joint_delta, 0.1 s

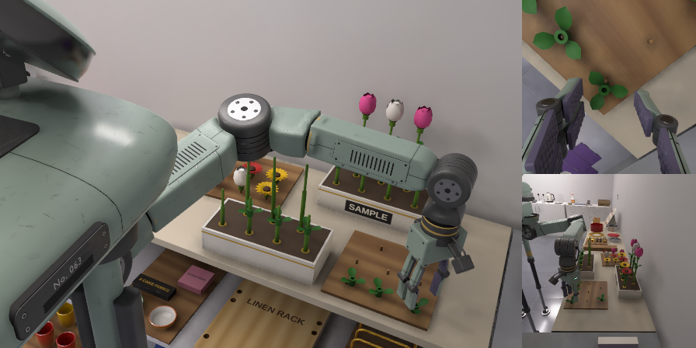R joints 16 105 95 82 74 88 41, 538 -491 61, 0 0 -100, 67 -74 0, 52. Torso joints 602. Base. Camera -278 -447 799, 79 27 -55, 35 -94 4

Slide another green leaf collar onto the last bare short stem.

R499489509506510488496500
